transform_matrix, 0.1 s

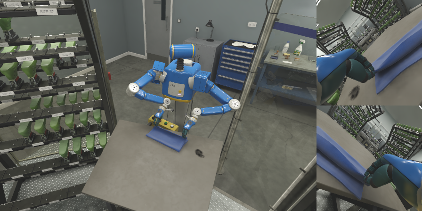R 443 -54 57, 39 -6 -92, 91 -13 40, 0, tips 16 41 123, 21 57 125, 4 56 124. L 480 212 58, 39 -6 -92, -91 13 -39, 0, tips 15 -40 123, 21 -56 125, 4 -55 124. Base. Camera 1486 431 1116, -73 -33 -59, -41 91 0
right matrix: 0.141 0.909 0.392 0.443 0.990 -0.129 -0.057 -0.054 -0.001 0.397 -0.918 0.057; gripper: 0.000; thumb: 0.016 0.041 0.123; index: 0.021 0.057 0.125; middle: 0.004 0.056 0.124
left matrix: -0.140 -0.910 0.389 0.480 -0.990 0.129 -0.055 0.212 0.000 -0.393 -0.919 0.058; gripper: 0.000; thumb: 0.015 -0.040 0.123; index: 0.021 -0.056 0.125; middle: 0.004 -0.055 0.124
base: 0.000 0.000 0.000

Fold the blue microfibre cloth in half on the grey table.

right matrix: 0.133 0.904 0.406 0.434 0.991 -0.121 -0.057 -0.050 -0.003 0.410 -0.912 0.040; thumb: 0.016 0.049 0.120; index: 0.021 0.049 0.122; middle: 0.004 0.054 0.123
left matrix: -0.136 -0.904 0.406 0.467 -0.991 0.122 -0.061 0.217 0.005 -0.411 -0.912 0.041; thumb: 0.017 -0.049 0.120; index: 0.020 -0.048 0.122; middle: 0.004 -0.053 0.123
